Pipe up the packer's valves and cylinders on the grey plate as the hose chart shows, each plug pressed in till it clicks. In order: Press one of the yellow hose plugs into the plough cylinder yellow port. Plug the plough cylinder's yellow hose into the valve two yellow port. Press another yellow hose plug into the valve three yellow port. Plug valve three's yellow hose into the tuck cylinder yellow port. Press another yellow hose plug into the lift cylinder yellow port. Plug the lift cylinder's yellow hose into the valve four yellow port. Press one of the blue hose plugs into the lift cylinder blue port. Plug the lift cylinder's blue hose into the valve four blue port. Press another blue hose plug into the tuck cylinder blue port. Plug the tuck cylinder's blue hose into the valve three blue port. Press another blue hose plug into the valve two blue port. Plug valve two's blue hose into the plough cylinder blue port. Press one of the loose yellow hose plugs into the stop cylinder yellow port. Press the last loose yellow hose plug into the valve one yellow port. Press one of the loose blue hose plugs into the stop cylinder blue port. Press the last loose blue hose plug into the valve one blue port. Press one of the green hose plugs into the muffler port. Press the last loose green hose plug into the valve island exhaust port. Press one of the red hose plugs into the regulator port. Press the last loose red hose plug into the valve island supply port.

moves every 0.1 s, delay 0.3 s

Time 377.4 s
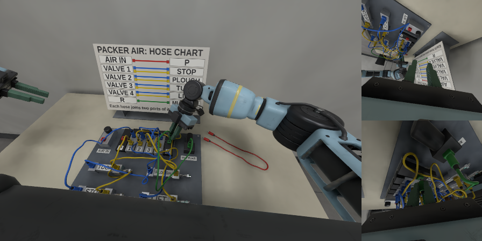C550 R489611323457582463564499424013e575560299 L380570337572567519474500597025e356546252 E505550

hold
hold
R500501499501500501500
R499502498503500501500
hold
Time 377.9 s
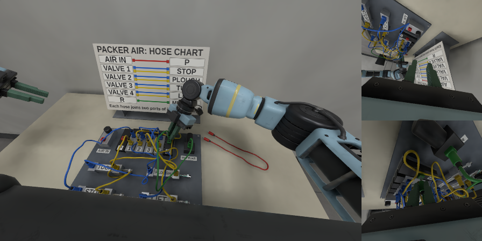C550 R488611323457582463564499424013e574560299 L380570337572567519474500597025e356546252 E505550

R499501499
R500504500
R500507500
R500509499
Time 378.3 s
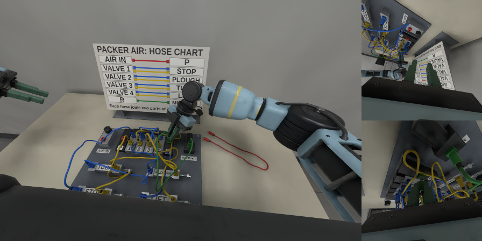C550 R488611322456583465564501424013e575560299 L380570337572567519474500597025e356546252 E505550

R501510499
R501512500
R501514500
R501512500
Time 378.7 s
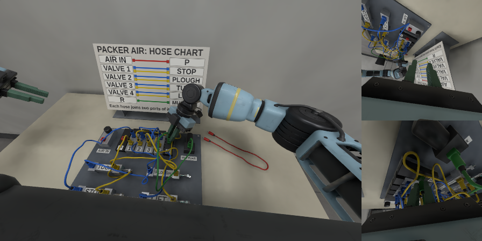C550 R487614322456583465564502423013e575562298 L380570337572567519474500597025e356546252 E505550

R501510500
R501507500
R501503500
R501501500
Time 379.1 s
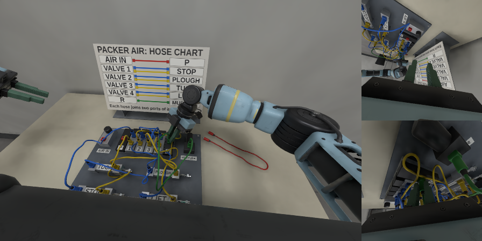C550 R487615323455582464564502424013e575563299 L380570337572567519474500597025e356547253 E505550

R501499500
hold
hold
R501504500
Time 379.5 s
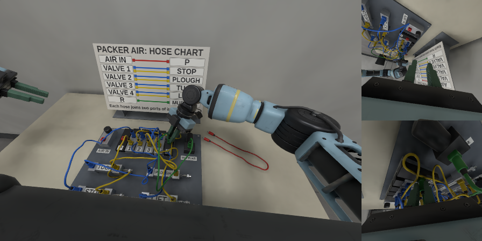C550 R488615322456583465564502423013e575563298 L380570337572567519474500597025e356546252 E505550

R500508501
hold
hold
R501505501501500499500
R501502501501500499516e501496501
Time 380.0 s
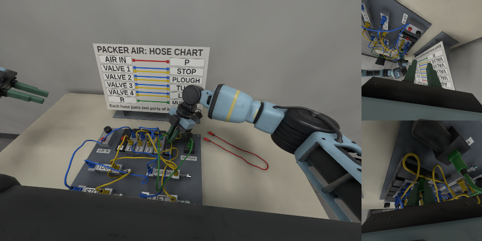C550 R487615323456582465564502424013e575563298 L380569337572567519474500597025e356546252 E505550

R501501501
hold
hold
R500498500
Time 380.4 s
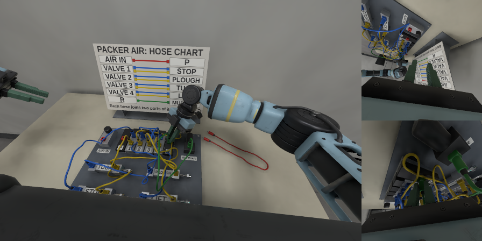C550 R488615322456583465565501424020e575563298 L380570337572567519474500597025e356546252 E505550

R504492503
R508484507
R514474511
R518467514
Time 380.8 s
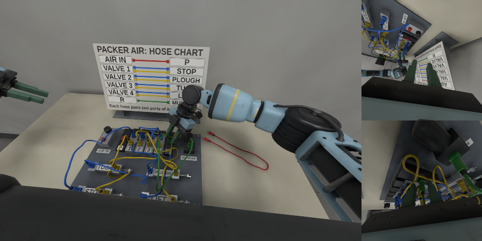C550 R488615322457583465565502424029e575562298 L380570337572567519474500597025e356546252 E505550

R520467514497502500500
R520473512494506499500e509484500
R516482508491510498500
R512489505488512497497
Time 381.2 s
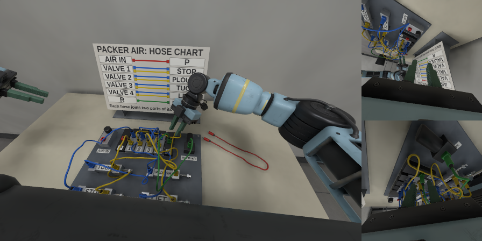C550 R493604327456583465564502424029e578557299 L380570337572567519474500597025e356546252 E505550

R509495503487513497507
R508497502487513498500
R509498502487513498500
R509499502487513497500
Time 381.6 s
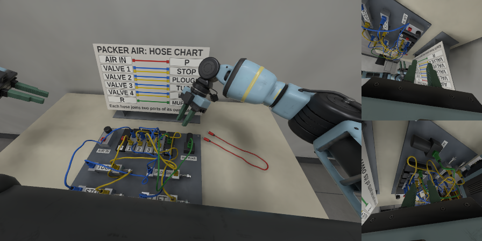C550 R501595331454579461553490416028e581553299 L380570337572567519474500597025e356546252 E505550

R508500501487514497500
R507501501487514497500
R507501501487513497500
R506501501487513498500e507501498
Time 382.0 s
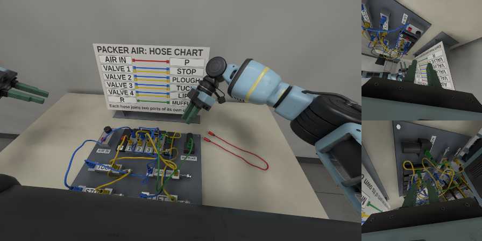C550 R504594332448573456535471411026e583554298 L380570337572567519474500597025e356546252 E505550

R506502501487514497500
R506501501487514497500
R506502500487513498500
R506502501487513498500
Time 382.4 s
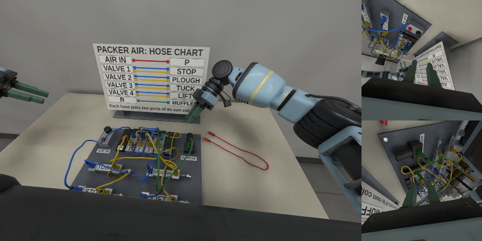C550 R508595332441565453512450414026e587555297 L380570337572567519474500597025e356546252 E505550

R506502501487513497500
R505503501487513497500
R505503501487514497500
R505502501487514497500
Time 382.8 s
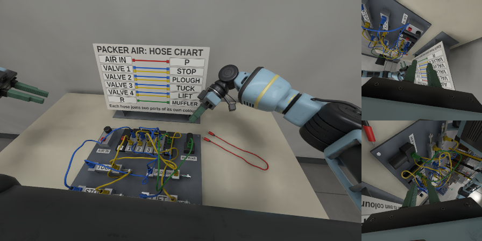C550 R510595333434559453495435424026e590557295 L380570337572567519474500597025e356546252 E505550

R505502501487513498500e510501495
R505503502487513498500
R505502502487514497500
R506503501487514497500
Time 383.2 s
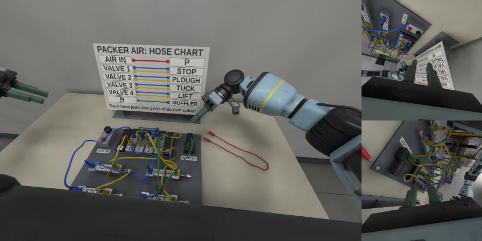C550 R512596333427553457476421444026e596560293 L380570337572567519474500597025e356546252 E505550

R506502502487513497500
R506502502487513497500e510508493
R505502502487513498500
R505503502487514498500
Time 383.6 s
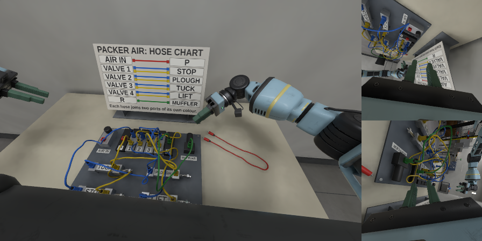C550 R515597334421549462464414464026e600560291 L380570337572567519474500597025e356547252 E505550

R505503502487514497500
R506503502487513497500
R506503502487513497500e511505491
R505503502488513497500e510507491
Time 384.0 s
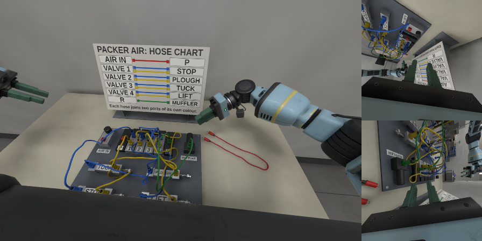C550 R517598335416545469456411490026e604563287 L380570337572567519474500597025e356546252 E505550

R505503503488514498500e511503491
R506503503487514498500
R507504502487513497500
R506503502488512497500
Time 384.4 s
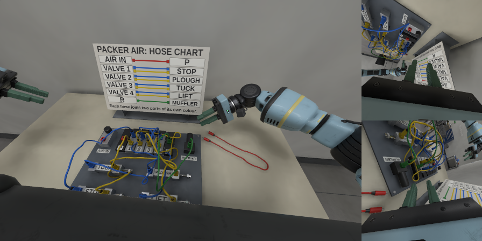C550 R519600336413544480452415520026e610564283 L380570337572567519474500597025e356546252 E505550

R503501501493508499500
R501501500498503500500
hold
R500500500
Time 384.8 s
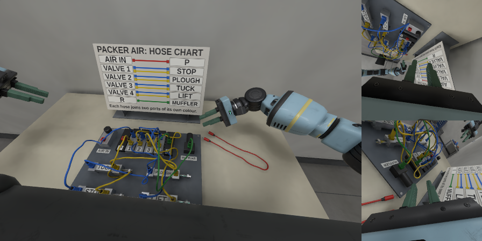C550 R522601337411544487455422543026e613564281 L380570337572567519474500597025e356546252 E505550

R500500500499501500500
R502501501494506499500
R505503502489511497500
R507504502488513497500
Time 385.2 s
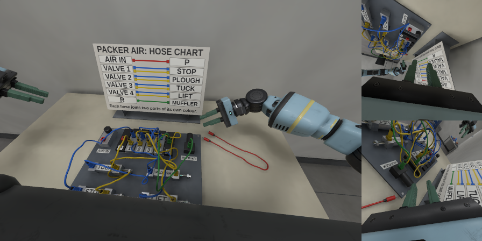C550 R522601337411544489456423545026e614564280 L380570337572567519474500597025e356546252 E505550

R507504502487513497500
R507505502487513497500e507490496
R507504503487514497500
R508504503487514497500
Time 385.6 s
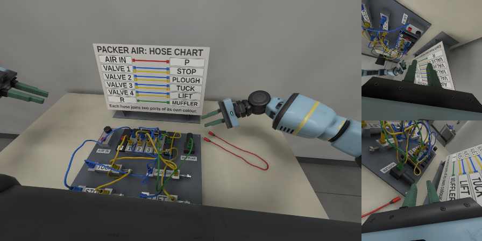C550 R524603338411546497462433564026e617562278 L380570337572567519474500597025e356546252 E505550

R507504502487513498500
R508504502487514497500
R509505502487514497500
R509505502488513497500
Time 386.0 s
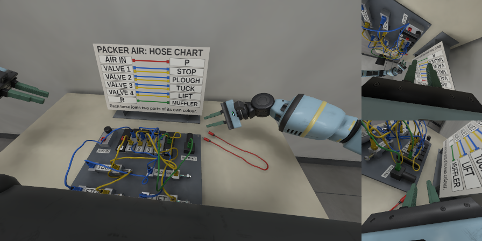C550 R527605339414550505475449582026e620558277 L380570337572567519474500597025e356546252 E505550

R509506502487513497500
R509506502487514497500e502485500
R509506501487514497500e502484500
R510506501487513497500e501485501
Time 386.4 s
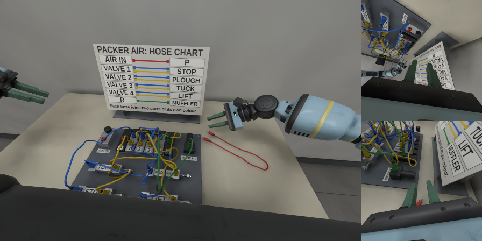C550 R531607340418556512491467594026e622554275 L380570337572567519474500597025e356547252 E505550

R510507502487513497500
R508507502489512498500
R507509501491510498500
R505512500493507498500
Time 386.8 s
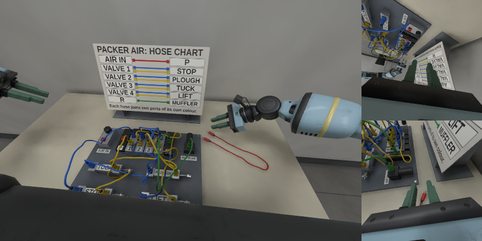C550 R536610340424563517513489599026e623546275 L380570337572567519474500597025e356546252 E505550

R502514501495505499500
R501514500
R500512499
R500506500
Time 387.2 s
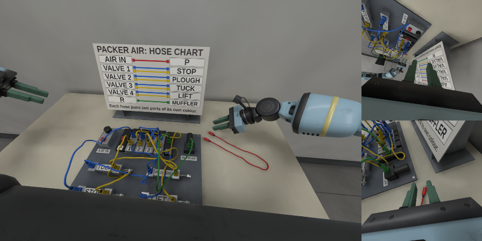C550 R538614341428566519524499597026e622544276 L380570337572567519474500597025e356546252 E505550

hold
hold
hold
R499503500500503500500
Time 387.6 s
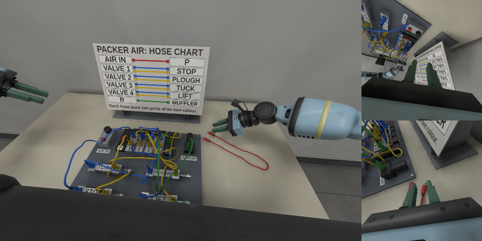C550 R538618341428567519525500597026e621547277 L380570337572567519474500597025e356546252 E505550

R499506500500507500500
R499509500500513499500e500494500
R498510501500517500500e495484505
R498511501500519500500e486472513
R500512501500518500500e476466519
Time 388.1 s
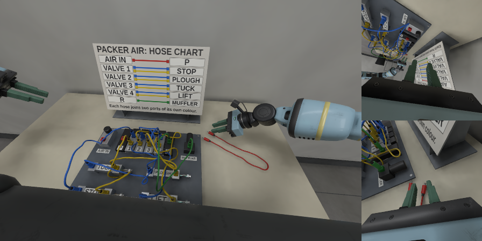C550 R538619341429567522530500595026e621546277 L380570337572567519474500597025e356546252 E505550

R501512501500512500500e479478516
R501512501500507500500e488495509
R501513500e494504505
R500509500
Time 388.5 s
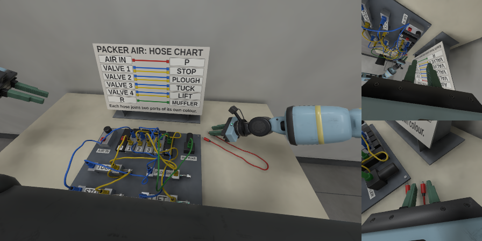C550 R537624341437567540554500584026e616536281 L380570337572567519474500597025e356546252 E505550

R500505500
hold
R500502500500500500475
hold
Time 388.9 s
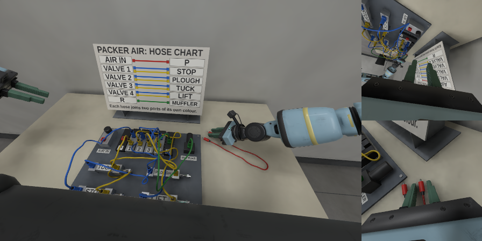C550 R538629341440567544559500581025e612537284 L380570337572567519474500597025e356547252 E505550

hold
hold
hold
hold
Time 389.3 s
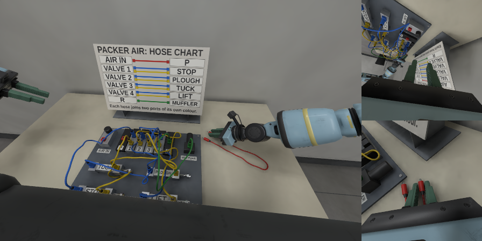C550 R538629341440566544559500581013e613537284 L380570337572567519474500597025e356547252 E505550

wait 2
R500492500
R501481499
R504468496
R508461492500499500500
R510454489500497500500
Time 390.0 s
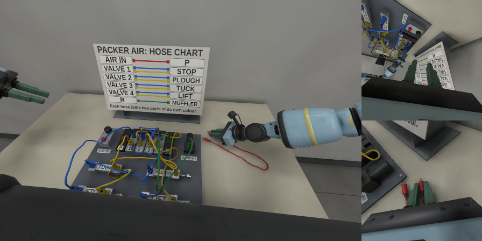C550 R538628341440567544559500581012e613536284 L380570337572567519474500597025e356547252 E505550

R511450488500497500500
R511449487499497500500
R511449486499496500500
R512449486500495500500e526492461
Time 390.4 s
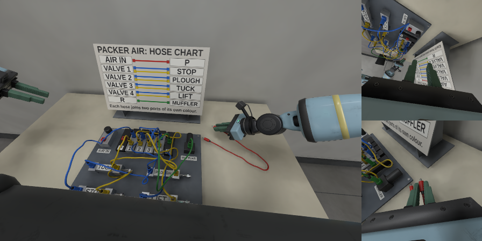C550 R541612338439567543558500582012e617522277 L380570337572567519474500597025e356547252 E505550

R512448486500495500500e529506460
R512448487500495500500e526513464
R510447488499495500500e521515471
R509445491500495500500e516517479
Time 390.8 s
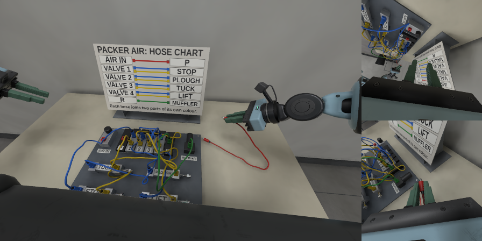C550 R547586332437567539553500585012e629514258 L380570337572567519474500597025e356547252 E505550

R508446493500494500500e511515487
R507447494499494500500e504505494
R505445494500494500500
R504445494500494500500
